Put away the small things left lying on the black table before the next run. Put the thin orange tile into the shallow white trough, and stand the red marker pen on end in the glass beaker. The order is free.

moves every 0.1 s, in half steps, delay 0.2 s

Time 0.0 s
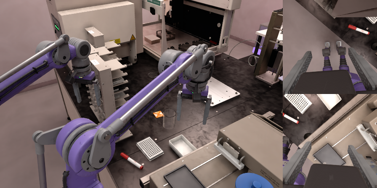C534 R539637399500600500596500472080e465588328 L439640436500600500596500472080e378588353

hold
R500502500 L500502500
Re496486498 Le497488497
R500502500e495472497 L500502500e496474495
R500502500e492460496 L500502500e495462497
Re492456496 Le495458497
Re494454499 Le496456498
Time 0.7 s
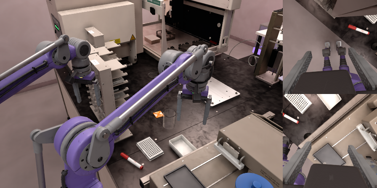C534 R539637398500600500596500472080e464584328 L439640436500600500596500472080e377583352

R499500498e496456501 Le497458500
R500500500e496464501 L500500500e498464501
R501500502e498474504 L500498500e500474503
R500500500e500484503 Le500484503
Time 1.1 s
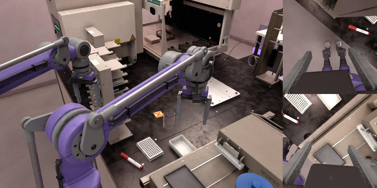C534 R539637399500600500596500472080e463575328 L439640436500600500596500472080e376574352

hold
hold
hold
hold
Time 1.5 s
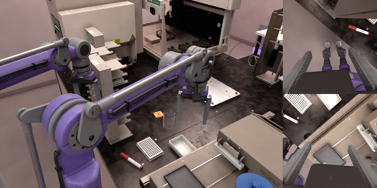C534 R539637399500600500596500472080e463572328 L439640436500600500596500472080e376572352

hold
R496512527502496499500
R491526549503494500500
R487538573504492502500
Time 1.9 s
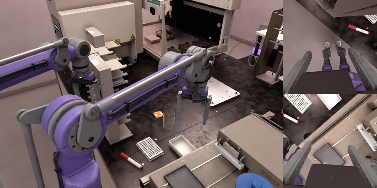C534 R539637399500600500596500472080e463573328 L439640436500600500596500472080e376572352

R483546589506488501500
R482550598507486499500
R480552599507488499500
R480552599506488501500
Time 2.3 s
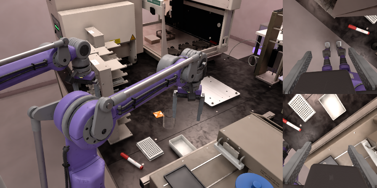C534 R536646416500600503598501480080e469575337 L439640436500600500596500472080e376572352

R480552599506486501500
R480552599508486501500
R480552599508488501500
R480550599507488499500
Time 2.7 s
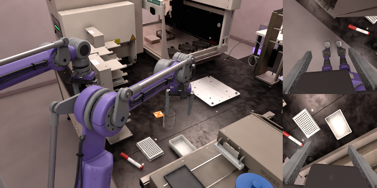C534 R532658437499600507599501490080e475580349 L439640436500600500596500472080e376572352

R480550599507486499500
R480552599506486501500
R482552598506488501500
R480552599508488501500
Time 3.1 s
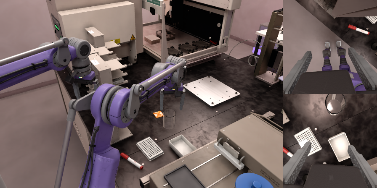C534 R528669459498599512600502500080e480589364 L439640436500600500596500472080e376572352

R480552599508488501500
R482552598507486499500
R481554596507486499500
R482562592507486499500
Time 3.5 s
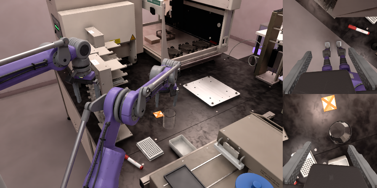C534 R524681481497599516600502509080e483604379 L439640436500600500596500472080e376572352

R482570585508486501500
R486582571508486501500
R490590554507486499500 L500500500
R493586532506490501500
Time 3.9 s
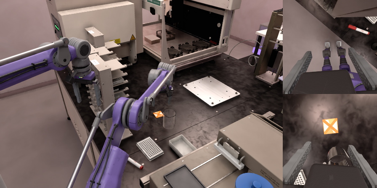C534 R520695500494598521598501520080e485625392 L439640436500600500596500472080e376572352

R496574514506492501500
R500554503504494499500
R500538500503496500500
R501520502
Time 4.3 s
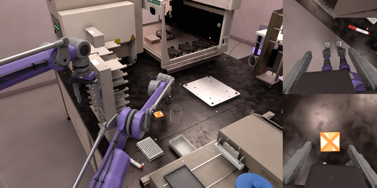C534 R519711506493597524596500527080e486634395 L439640436500600500596500472080e376572353

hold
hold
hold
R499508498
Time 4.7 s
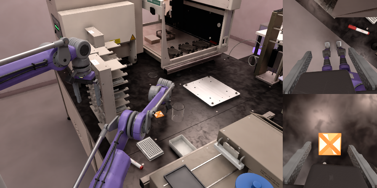C534 R519716506492597525596500529080e487636396 L439640436500600500596500472080e376572353

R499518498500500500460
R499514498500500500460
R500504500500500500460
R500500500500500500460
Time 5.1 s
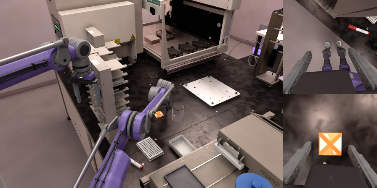C534 R519719506492597525596500529076e487637396 L439640436500600500596500472080e376572353

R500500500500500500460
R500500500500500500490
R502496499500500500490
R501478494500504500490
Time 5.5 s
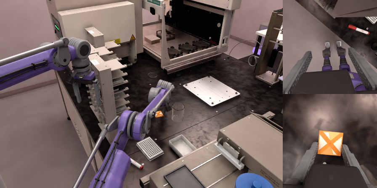C534 R519719506492597525596500529051e487637396 L439640436500600500596500472080e376572353

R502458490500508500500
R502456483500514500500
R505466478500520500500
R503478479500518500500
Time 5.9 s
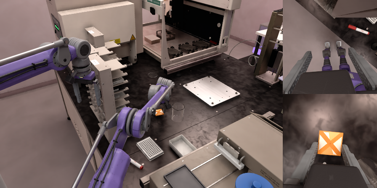C534 R520712504494597525597500523051e486629394 L439640436500600500596500472080e376572353

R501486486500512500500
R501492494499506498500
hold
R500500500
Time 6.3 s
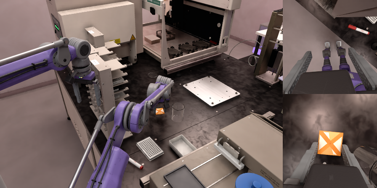C534 R520709500497596526599500513051e485622391 L439640436500600500596500472080e376572353

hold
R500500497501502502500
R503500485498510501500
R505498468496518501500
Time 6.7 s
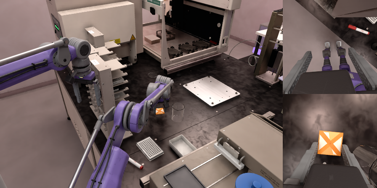C534 R520708500497597526599500512051e485622391 L439640436500600500596500472080e376572353

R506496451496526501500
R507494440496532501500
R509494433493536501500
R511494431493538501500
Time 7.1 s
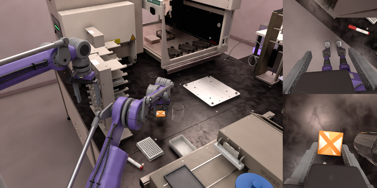C534 R521708492500597524600501497051e484616388 L439640436500600500596500472080e376572353

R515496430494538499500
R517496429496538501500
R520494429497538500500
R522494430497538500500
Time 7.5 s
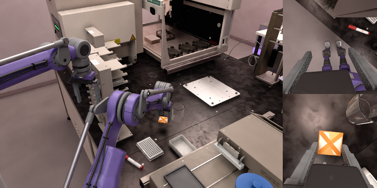C534 R524707475506598519594501466051e482603379 L439640436500600500596500472080e376572353

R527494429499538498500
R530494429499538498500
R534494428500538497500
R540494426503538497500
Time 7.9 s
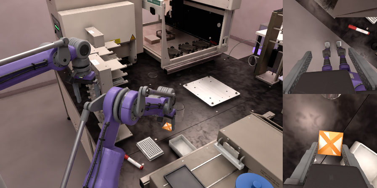C534 R529706462512598516582500443051e482597373 L439640436500600500596500472080e376572353

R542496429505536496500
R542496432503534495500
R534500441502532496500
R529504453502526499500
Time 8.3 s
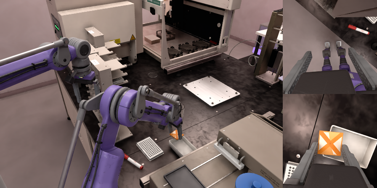C534 R538704444519597514561500421051e482589364 L439640436500600500596500472080e376572353

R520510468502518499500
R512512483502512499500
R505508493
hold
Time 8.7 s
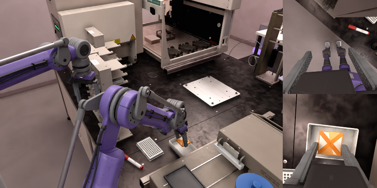C534 R542706437522597513549500413051e483588361 L439640436500600500596500472080e376572353

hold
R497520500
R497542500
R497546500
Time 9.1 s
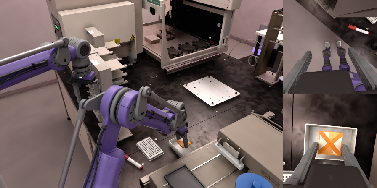C534 R543707436522597513548500412051e483588361 L439640436500600500596500472080e376572353

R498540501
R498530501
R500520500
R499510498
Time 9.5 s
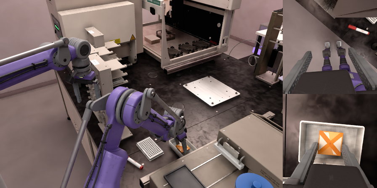C534 R542717436522597513548500412051e486593366 L439640436500600500596500472080e376572353

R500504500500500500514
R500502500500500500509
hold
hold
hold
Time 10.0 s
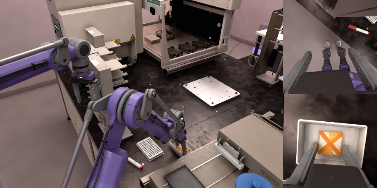C534 R542718436523597513548500412051e487594367 L439640436500600500596500472080e376572353

hold
hold
hold
hold
hold
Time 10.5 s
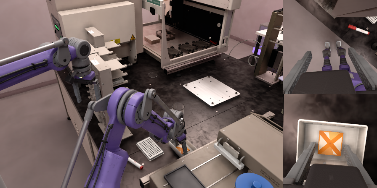C534 R542718436523597513548500412060e487594367 L439640436500600500596500472080e376572353

R500476500
R497450500500502500500
R484438493499510506500
R469440484500518510500
R457462479501526514500
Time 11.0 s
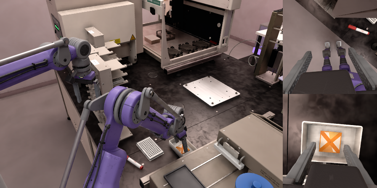C534 R541709436521597512545501411060e483589363 L439640436500600500596500472080e376572353

R448490478501530517500
R445502478502532519500
R444502476502532519500
R444502473502534519500
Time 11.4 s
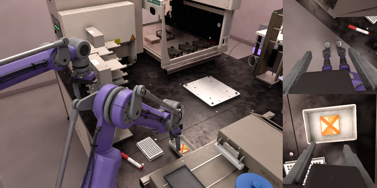C534 R530705431512599510525506403060e479585358 L439640436500600500596500472080e376572353

R446502475501534517500
R447502476500532518500
R444502476501532520500
R444500476502532519500
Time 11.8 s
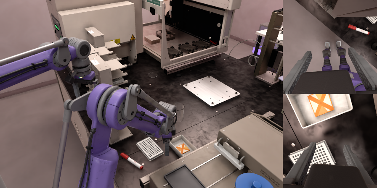C534 R520705427503600509502509400060e477583355 L439640436500600500596500472080e376572353

R445500478502532519500
R445500478502532519500
R445502478501532520500
R445502478501532520500
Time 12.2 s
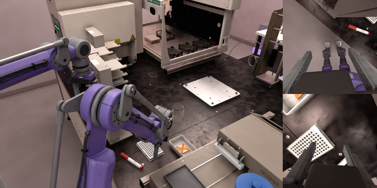C534 R506705421490599512473509404060e474580350 L439640436500600500596500472080e376572353

R448502478501532517500
R448504478501532517500
R451510481501532517500
R460516483501528517500
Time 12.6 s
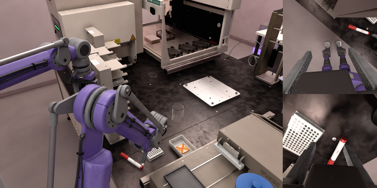C534 R494706416481597517450505414060e471578347 L439640436500600500596500472080e376572353

R471522487501522514500
R484528493502514509500
R493530498501508504500
R498518501
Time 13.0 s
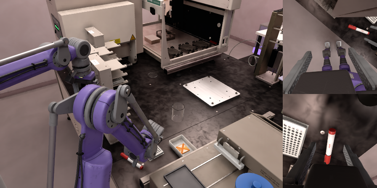C534 R488710414475594522436501423060e472578347 L439640436500600500596500472080e376572353

R500506500
hold
hold
R503514500
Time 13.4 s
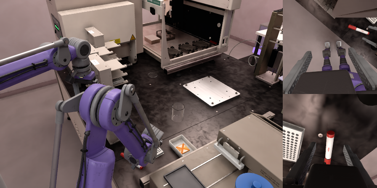C534 R487713414474594523435500424060e474580351 L439640436500600500596500472080e376572353

R503526500500500500485
R503526500
R503520500
R500512500
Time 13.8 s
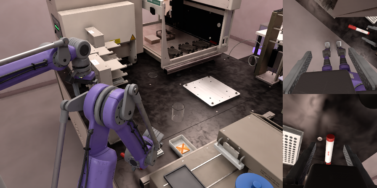C534 R488717414474594523435500424060e476582355 L439640436500600500596500472080e376572353

hold
hold
R500500500500498500460
R500500500500498500460
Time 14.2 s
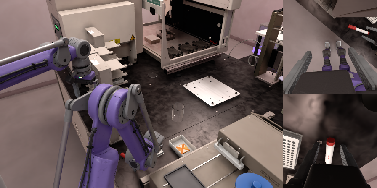C534 R488719414474594523435500424045e477583356 L439640436500600500596500472080e376572353

R500500500500500500469
hold
R500496500
R504476505499498496500
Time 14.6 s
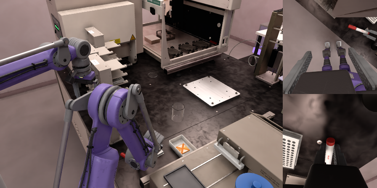C534 R488719414474594523435500424016e477583356 L439640436500600500596500472080e376572353

R508456509499496493500
R511450514500492487500
R514454517500488482500
R514468517500490484500
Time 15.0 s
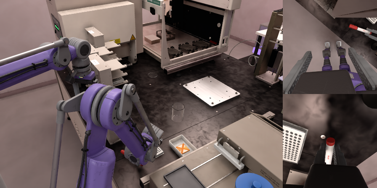C534 R489712415477595521437502422016e474581352 L439640436500600500596500472080e376572353

R510480512501494489500
R505492506501496494500
hold
R501500502
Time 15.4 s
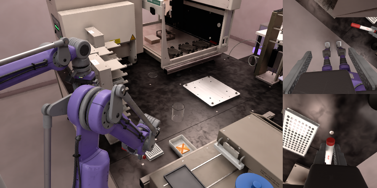C534 R492706418486597520443508418016e469577345 L439640436500600500596500472080e376572353

hold
hold
hold
R509492514501496492500
R521484529500490484500
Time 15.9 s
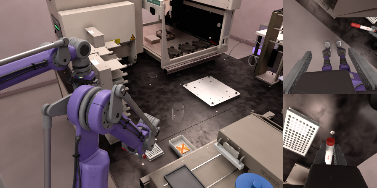C534 R492706418486597520443508418016e469577345 L439640436500600500596500472080e376572353

R530478543499484477500
R538472552500482472500
R541468557500480466500
R543468558500480466500
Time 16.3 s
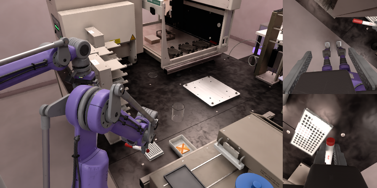C534 R498701427499598519454516413016e468577346 L439640436500600500596500472080e376572353

R543468558500480466500
R543466558500480466500
R543466558502480467500
R543466558502480467500
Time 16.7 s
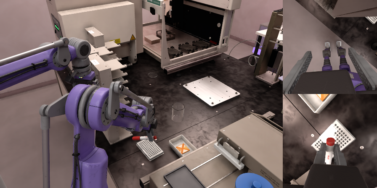C534 R508694439521596520473525407016e467578349 L439640436500600500596500472080e376572353

R542466561500478466500
R542464561500478466500
R542464561499480467500
R541464559499480467500
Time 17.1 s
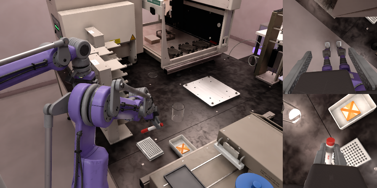C534 R516688450538589524493529404016e467580352 L439640436500600500596500472080e376572353

R541464559500480466500
R541464559502480467500
R540464561502480467500
R540462561500478466500
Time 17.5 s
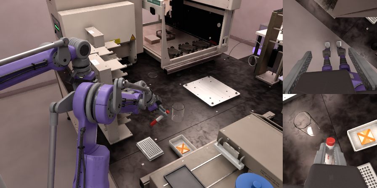C534 R526679465556576531516527405016e468583359 L439640436500600500596500472080e376572353

R540462561500478466500
R538462562500480466500
R538462562500480466500
R538464562500478469500
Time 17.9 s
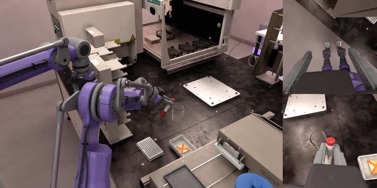C534 R534671477567563540535521409016e469586363 L439640436500600500596500472080e376572353

R537466560500480469500
R536468556500480469500
R529478548500482472500
R522488539501486476500
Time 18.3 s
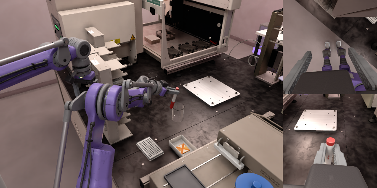C534 R542664490573546550552509415016e471590369 L439640436500600500596500472080e376572353

R513504525502490483500
R506514511501494492500
R503512503
hold
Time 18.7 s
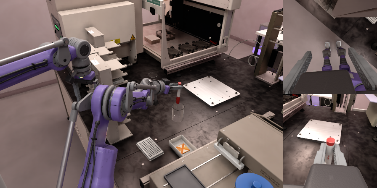C534 R546663497574535557561501420016e473595374 L439640436500600500596500472080e376572353

R500500500500500500500
hold
R499504498
R500522500
R500542500
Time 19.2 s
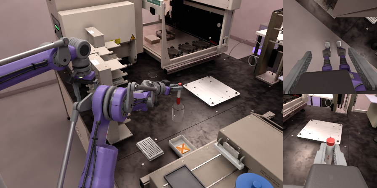C534 R547664497574534557561500421016e474596375 L439640436500600500596500472080e376572353

R501560502
R501572502
R500574500
R500568500
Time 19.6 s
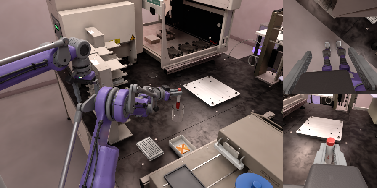C534 R547674497574534558561500421016e475599378 L439640436500600500596500472080e376572353

R500554500
R500542500
R500530500
R500520500
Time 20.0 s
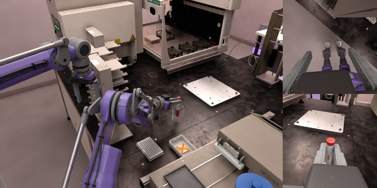C534 R547688497574534558561500421016e477608385 L439640436500600500596500472080e376572353

R500510500
hold
hold
hold
